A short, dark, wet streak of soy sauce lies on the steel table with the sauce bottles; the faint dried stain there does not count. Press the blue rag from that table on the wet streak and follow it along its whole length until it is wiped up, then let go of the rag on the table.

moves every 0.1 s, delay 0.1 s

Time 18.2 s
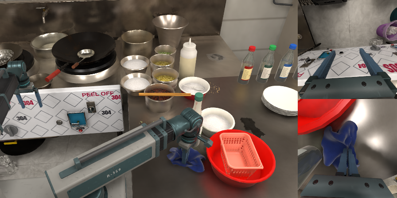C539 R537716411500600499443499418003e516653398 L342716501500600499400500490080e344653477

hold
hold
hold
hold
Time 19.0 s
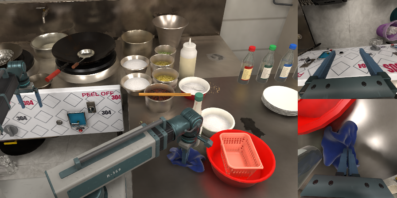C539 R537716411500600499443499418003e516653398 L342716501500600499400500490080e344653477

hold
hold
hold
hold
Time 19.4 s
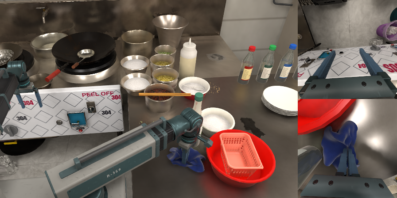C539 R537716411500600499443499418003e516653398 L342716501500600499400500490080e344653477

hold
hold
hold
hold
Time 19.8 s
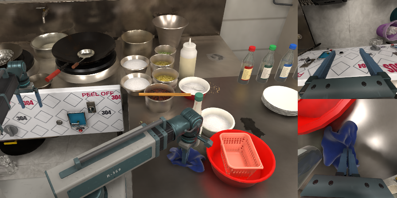C539 R537716411500600499443499418003e516653398 L342716501500600499400500490080e344653477

hold
hold
hold
hold
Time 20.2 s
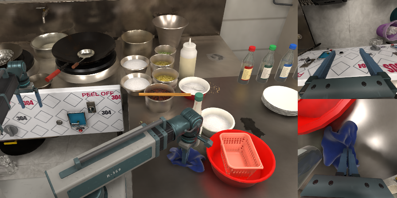C539 R537716411500600499443499418003e516653398 L342716501500600499400500490080e344653477

hold
hold
hold
hold
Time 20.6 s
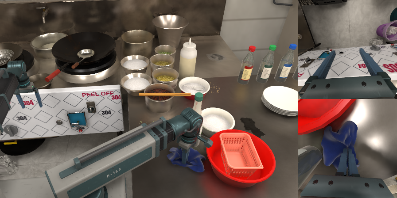C539 R537716411500600499443499418003e516653398 L342716501500600499400500490080e344653477

hold
hold
hold
hold
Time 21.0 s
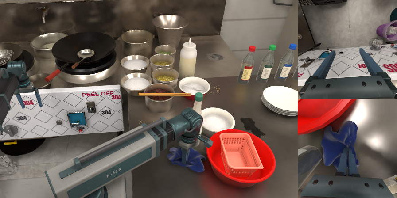C539 R537716411500600499443499418003e516653398 L342716501500600499400500490080e344653477

hold
hold
hold
hold
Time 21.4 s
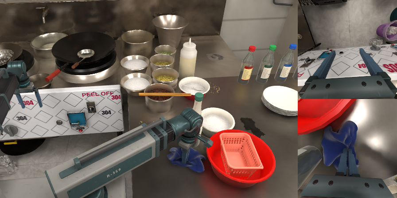C539 R537716411500600499443499418003e516653398 L342716501500600499400500490080e344653477

hold
hold
hold
R500498500 L500498500
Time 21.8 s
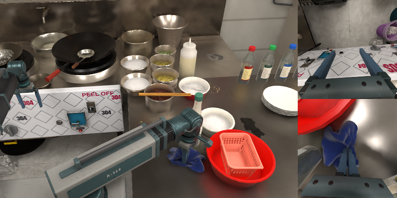C539 R537716411500600499443499418003e516653398 L342716501500600499400500490080e344653477

R500495500e500496500 L500495500e500496500
R500489500e500490500 L500489499e500490500
R500483499e500484499 L499483499e500484500
R500478499e500480499 L499478499e500480500
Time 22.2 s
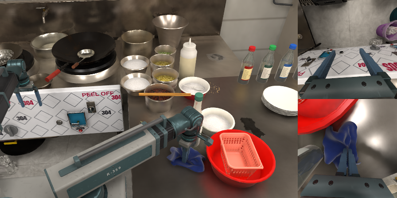C539 R538712412500600499443499418003e517649398 L342712501500600499400500490080e344649477

R500473499e499478500 L499473499e500478500
R499469499e499478500 L500469499e500478500
R499471499e499478500 L500471499e500478500
R500470499e500478500 L500470500e500478500
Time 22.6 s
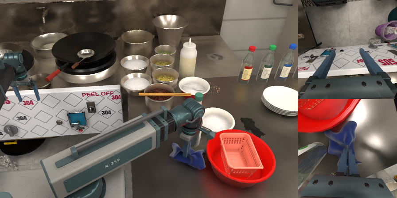C539 R537701411500600499443499418003e516639398 L342701501500600499400500490080e344639477

R500471499e500478500 L500471500e500478500
R500470499e500478500 L500470499e500478500
R499470500e499478500 L499470499e500478500
R499469500e499478500 L499469499e500478500
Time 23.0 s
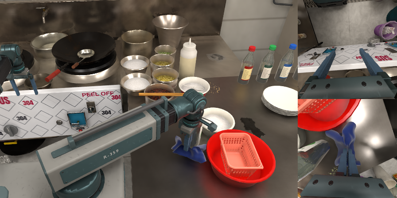C539 R537691412499600499443499418003e517629398 L342691501500600499400500490080e344629477

R500470499e499478500 L499470499e500478500
R500470499e500478499 L500470499e500478500
R500470499e499478500 L500470499e500478500
R499470499e499478500 L500470499e500478500
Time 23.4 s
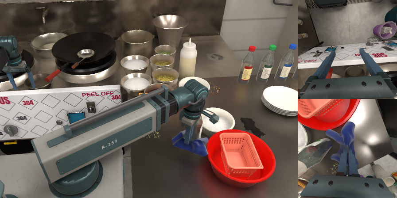C539 R538682412499600499443499418003e517619398 L342682501500600499400500490080e344619477

R499470499e499478500 L500470499e500478500
R500471499e499478500 L499471499e500478500
R500475499e500478500 L499475500e500478500
R500480499e499482500 L500480500e500482500
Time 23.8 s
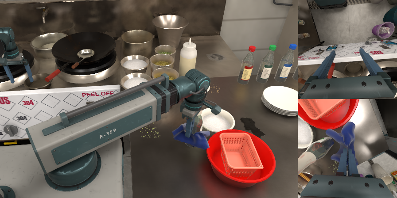C539 R538671411500600499443499418003e517609398 L342671501500600499400500490080e344609477

R499489499e499490500 L500489499e500490500
hold
hold
hold
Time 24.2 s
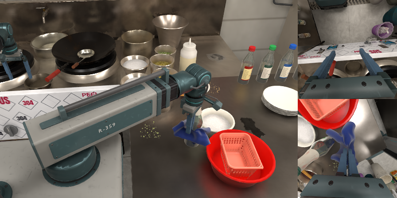C539 R537670411500600499443499418003e516607398 L342670501500600499400500490080e344607477

hold
hold
hold
R511498498501506500500
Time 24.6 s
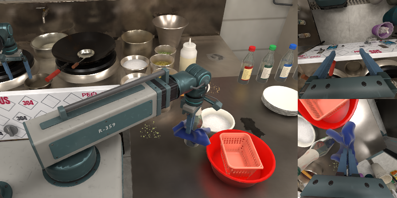C539 R538670411500600499442499418003e516607398 L342670501500600499400500490080e344607477

R524498497503513501500
R536498495504518501500
R543498494504522502500
R545498496504524503500
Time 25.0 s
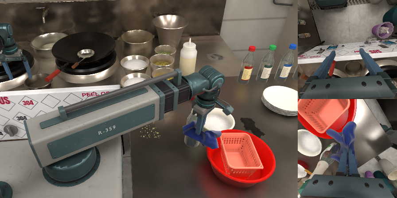C539 R554669410497600505421501439003e530607395 L342670501500600499400500490080e344607477

R545498499503524503500
R544498506503523503500
R543497513504523503500
R540497520504524504500
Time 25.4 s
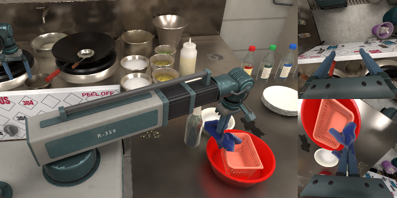C539 R571669413495599511406499466003e550607396 L342670501500600499400500490080e344607477

R536497526503524504500
R533497531503523504500
R531496534503523505500
R529496535503524506500
